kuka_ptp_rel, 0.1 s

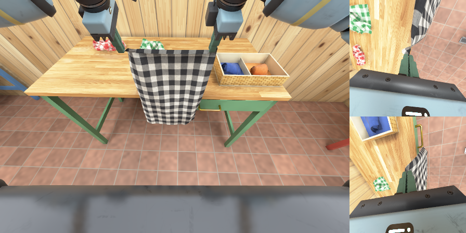R joints 133 26 -78 86 -98 98 149, 607 -123 1064, 35 0 -94, -94 -1 -35, 2. L joints 137 34 -84 90 -94 94 -34, 604 177 1062, 35 1 -94, -94 -1 -35, 1. Torso joints 354. Base. Head 0 55. Camera 205 0 1243, 57 0 -82, 0 -100 0

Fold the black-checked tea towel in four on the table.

R: PTP_REL {A1 -0.02, A2 -0.18, A3 -0.04, A4 -0.44, A5 0.03, A6 -0.02, A7 -0.28}
R: GRIP(0.0)
L: PTP_REL {A1 -0.06, A2 -0.05, A3 -0.03, A4 -0.19, A5 -0.02, A6 -0.05, A7 -0.13}
L: GRIP(0.0)
